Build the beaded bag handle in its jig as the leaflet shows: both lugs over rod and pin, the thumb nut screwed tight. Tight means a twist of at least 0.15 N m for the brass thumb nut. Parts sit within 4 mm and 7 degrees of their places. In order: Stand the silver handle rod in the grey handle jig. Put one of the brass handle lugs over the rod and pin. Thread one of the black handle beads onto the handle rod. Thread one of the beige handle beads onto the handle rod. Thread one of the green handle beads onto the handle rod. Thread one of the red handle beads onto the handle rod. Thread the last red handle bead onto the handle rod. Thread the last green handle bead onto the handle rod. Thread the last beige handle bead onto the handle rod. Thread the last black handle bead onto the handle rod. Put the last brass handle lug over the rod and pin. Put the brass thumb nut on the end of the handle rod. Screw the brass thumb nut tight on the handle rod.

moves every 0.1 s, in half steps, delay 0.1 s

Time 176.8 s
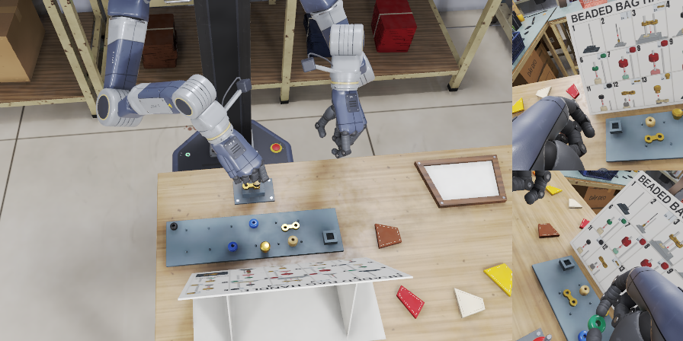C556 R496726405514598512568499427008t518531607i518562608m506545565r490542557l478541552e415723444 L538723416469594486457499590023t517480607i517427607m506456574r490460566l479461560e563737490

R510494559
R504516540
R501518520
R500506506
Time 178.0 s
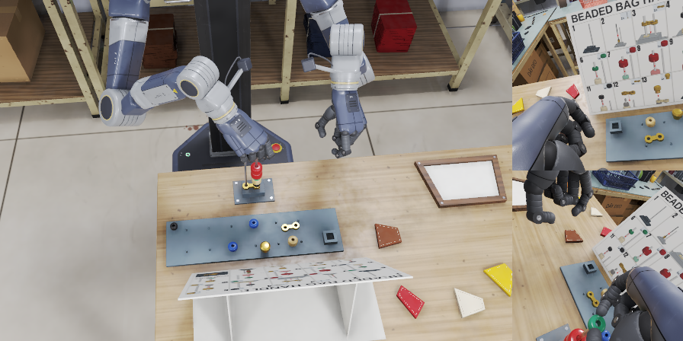C556 R498729415513598514572500431008t518531607i518562608m506545565r490542557l478541552e415728448 L538723416469594486457500590023t517480607i517427607m506456574r490460566l479461560e563737490

R497518501507498494500
R498514499513500488500
R496516499520502482500
R496520499522502476500
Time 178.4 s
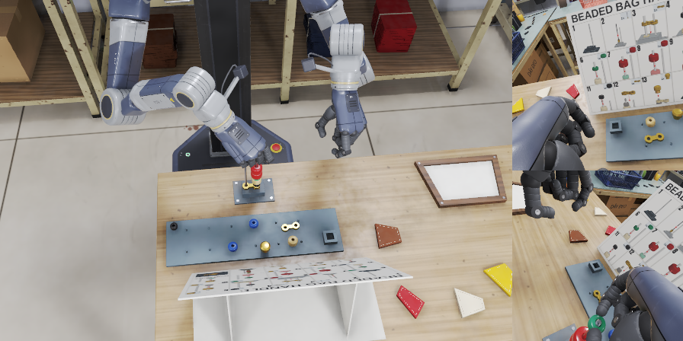C556 R498733415521595523573500431008t518531607i518562608m506545565r490542557l478541552e414731453 L538723416469594486457500590023t517480607i517427607m506456574r490460566l479461560e563737490

R496522500523500477500
R496522499523500477500
R498524499524500475500
R496524500524500475500
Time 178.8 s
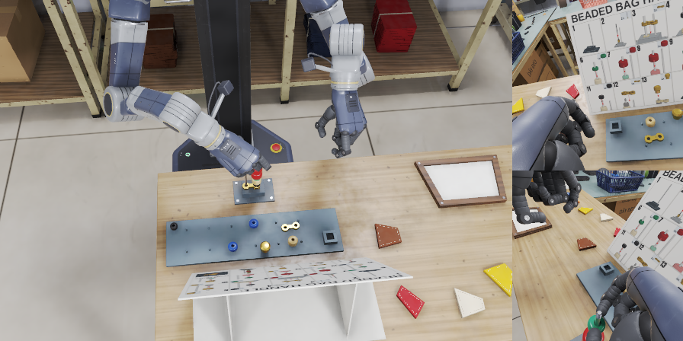C556 R498738416538584539573500431007t518531607i518561608m506545565r490542557l478541552e413737460 L538723416469594486457500590023t517480607i517427607m506456574r490460566l479461560e563737490

R496524500523500477500
R498522499523500479500
R498518499519500483500
R497512501512500490500t499502499i501495498
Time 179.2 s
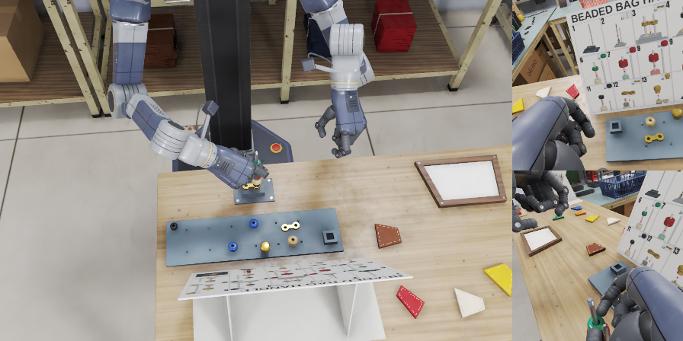C556 R498742416550569552573500431007t518531607i518561608m506545565r490542557l478541552e414739465 L538723416469594486457500590023t517480607i517427607m506456574r490460566l479461560e563737490

R497506501507500494500t500501499i500498499
R499500502t500499500i500501500
Rt500497500i500503500
Rt500496500i500504500
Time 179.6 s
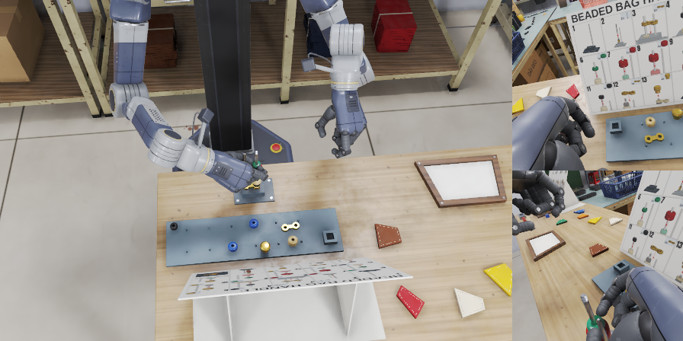C556 R498743416551566554573500431009t518530607i518562608m506545565r490542557l478541552e414740466 L538723416469594486457500590023t517480607i517427607m506456574r490460566l479461560e563737490

Rt499491501i499510500m500499504r500499502l500499502
Rt498489501i498513499m500500506r500499504l501498503
Rm500499507l500499505
Rt498496499m500500505
